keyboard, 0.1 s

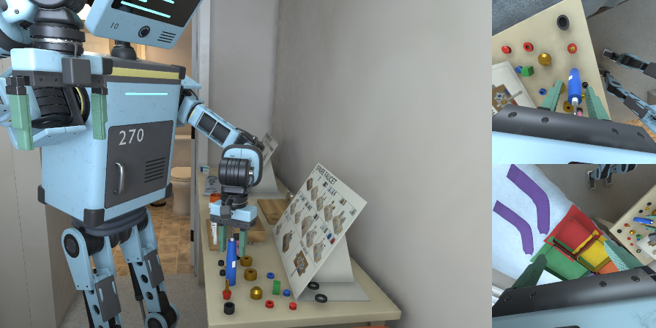R -269 85 511, 0 100 0, 46 0 89, 110. L -18 416 818, 0 100 0, -91 0 41, 44. Base. Camera 1317, 1 22 98, 100 -4 0

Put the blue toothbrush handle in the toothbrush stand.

L> x40
